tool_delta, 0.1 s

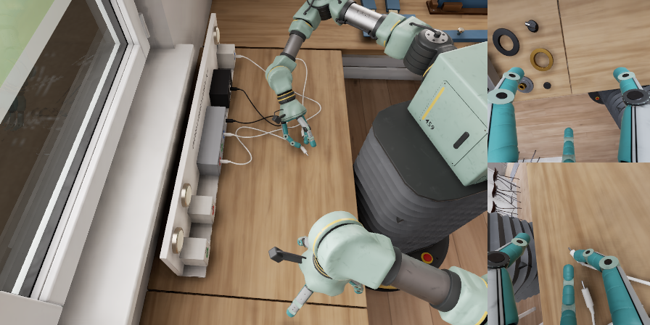R 165 941 638, 35 66 -67, -30 75 58, 56, tips 0 -73 147, 15 9 147, -15 8 147. L 120 699 136, 0 100 0, -29 0 96, 142, tips 0 82 147, 71 -41 147, -71 -41 147. Base. Camera 1690, -4 86 51, 100 4 0

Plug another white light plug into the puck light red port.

R501505509500499499499t500500500i500500500m500501501 L500500500 B500500500
